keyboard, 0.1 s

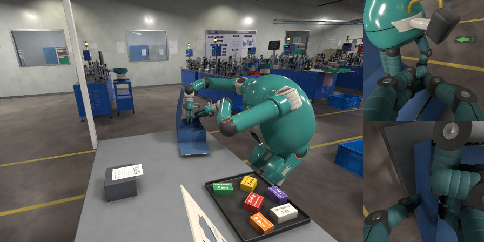R 37 457 1270, -5 95 -31, 11 -30 -95, 6, tips 0 -11 145, 12 12 145, -12 11 146. L 94 410 1268, -75 49 45, 66 44 62, 0, tips 0 4 144, 12 -1 146, -12 -2 147. Base. Camera 1304, -1 33 94, 100 3 0

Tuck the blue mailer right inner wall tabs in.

R> x6 L> f1
